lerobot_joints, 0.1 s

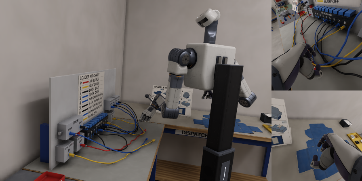R joints -21 35 14 131 0 -93 97, 384 -459 227, 36 4 -93, 10 -99 0, 19, tips 17 23 106, 17 70 107, 6 44 75, -10 40 66, -21 39 59. L joints 7 -3 -28 87 -39 -113 143, 440 180 76, 33 17 -93, 46 -89 0, 18, tips 17 -24 107, 17 -70 108, 6 -44 75, -10 -40 66, -21 -39 60. Torso joints 937. Base. Camera -836 1130 574, 81 -56 -16, -55 -83 7
{"right_j1.pos": -21.2, "right_j2.pos": 35.2, "right_j3.pos": 13.6, "right_j4.pos": 130.5, "right_j5.pos": 0.3, "right_j6.pos": -93.0, "right_j7.pos": 97.4, "right_grip.pos": 20, "right_thumb_x.pos": 17.1, "right_thumb_y.pos": 23.3, "right_thumb_z.pos": 105.8, "right_index_x.pos": 17.3, "right_index_y.pos": 70.4, "right_index_z.pos": 107.4, "right_middle_x.pos": 6.4, "right_middle_y.pos": 43.8, "right_middle_z.pos": 74.5, "right_ring_x.pos": -9.8, "right_ring_y.pos": 40.5, "right_ring_z.pos": 66.1, "right_little_x.pos": -21.4, "right_little_y.pos": 38.8, "right_little_z.pos": 59.2, "left_j1.pos": 7.1, "left_j2.pos": -2.7, "left_j3.pos": -28.1, "left_j4.pos": 87.3, "left_j5.pos": -38.7, "left_j6.pos": -113.0, "left_j7.pos": 143.0, "left_grip.pos": 19, "left_thumb_x.pos": 16.8, "left_thumb_y.pos": -23.6, "left_thumb_z.pos": 106.5, "left_index_x.pos": 16.9, "left_index_y.pos": -70.2, "left_index_z.pos": 107.5, "left_middle_x.pos": 5.8, "left_middle_y.pos": -43.6, "left_middle_z.pos": 74.5, "left_ring_x.pos": -10.2, "left_ring_y.pos": -40.2, "left_ring_z.pos": 66.1, "left_little_x.pos": -21.1, "left_little_y.pos": -38.9, "left_little_z.pos": 59.5, "t1.pos": 937.3, "forward.pos": 0.0, "left.pos": 0.0, "turn_left.pos": 0.0}

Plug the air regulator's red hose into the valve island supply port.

{"right_j1.pos": -21.4, "right_j2.pos": 35.2, "right_j3.pos": 13.8, "right_j4.pos": 130.6, "right_j5.pos": 0.4, "right_j6.pos": -93.0, "right_j7.pos": 97.4, "right_grip.pos": 20, "right_thumb_x.pos": 17.0, "right_thumb_y.pos": 23.3, "right_thumb_z.pos": 105.8, "right_index_x.pos": 17.3, "right_index_y.pos": 70.3, "right_index_z.pos": 107.4, "right_middle_x.pos": 6.4, "right_middle_y.pos": 43.8, "right_middle_z.pos": 73.8, "right_ring_x.pos": -9.8, "right_ring_y.pos": 40.5, "right_ring_z.pos": 66.3, "right_little_x.pos": -21.1, "right_little_y.pos": 38.8, "right_little_z.pos": 59.1, "left_j1.pos": 15.9, "left_j2.pos": -6.6, "left_j3.pos": -31.2, "left_j4.pos": 67.6, "left_j5.pos": -30.3, "left_j6.pos": -111.9, "left_j7.pos": 160.2, "left_grip.pos": 19, "left_thumb_x.pos": 16.7, "left_thumb_y.pos": -23.1, "left_thumb_z.pos": 106.6, "left_index_x.pos": 16.3, "left_index_y.pos": -70.5, "left_index_z.pos": 107.3, "left_middle_x.pos": 5.7, "left_middle_y.pos": -43.7, "left_middle_z.pos": 74.7, "left_ring_x.pos": -10.3, "left_ring_y.pos": -40.1, "left_ring_z.pos": 66.1, "left_little_x.pos": -20.3, "left_little_y.pos": -38.9, "left_little_z.pos": 59.5, "t1.pos": 936.6, "forward.pos": 0.0, "left.pos": 0.0, "turn_left.pos": 0.0}
